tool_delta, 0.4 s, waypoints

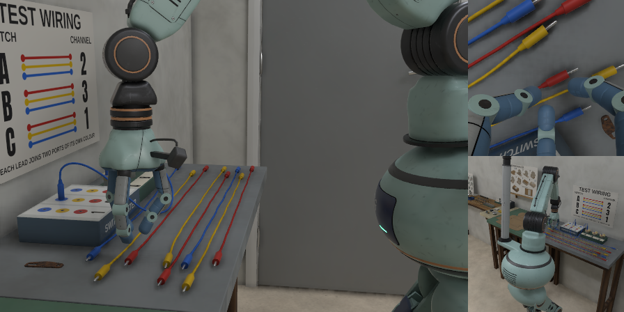R -148 259 682, -1 100 -4, -92 -2 -40, 24, tips 0 -14 147, 28 17 147, -11 7 147. Base. Camera 308, 0 22 98, 100 0 0

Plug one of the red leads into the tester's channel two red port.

R500500500500500500504t500500500i506503500m499500500 B500500500
